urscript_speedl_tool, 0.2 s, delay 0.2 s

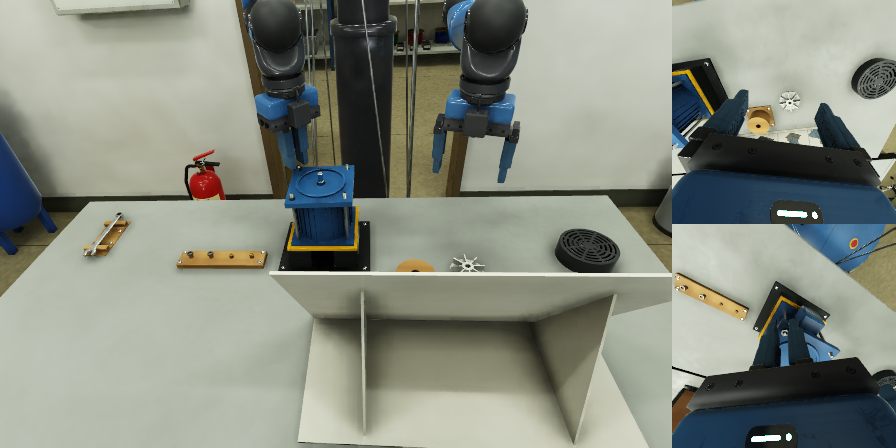R -95 351 630, 0 100 0, 80 0 60, 16. L 202 356 573, 0 100 0, 92 0 -38, 94. Camera 525, -4 63 78, 100 6 0

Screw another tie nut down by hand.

speedl(in_tool([0.000, -0.007, -0.003, 0.01, 0.02, -0.93]), a=5) # right
rq_move(211) # right
speedl(in_tool([0.000, 0.000, 0.000, 0.00, 0.00, 0.00]), a=5) # left
rq_move(0) # left
